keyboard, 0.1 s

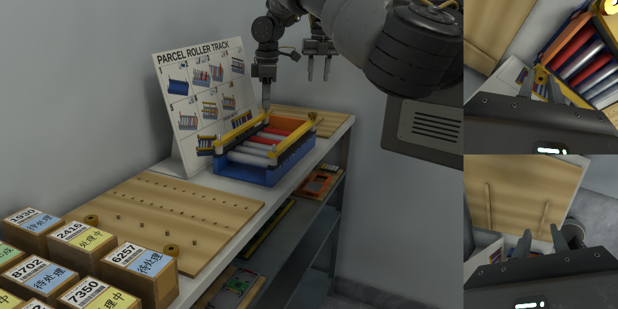R 280 267 1300, 0 100 0, 100 0 -2, 38. L 99 310 1149, 0 100 0, -2 0 -100, 26. Camera 1247, 0 38 92, 100 0 0

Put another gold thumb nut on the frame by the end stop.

L> f1 x13
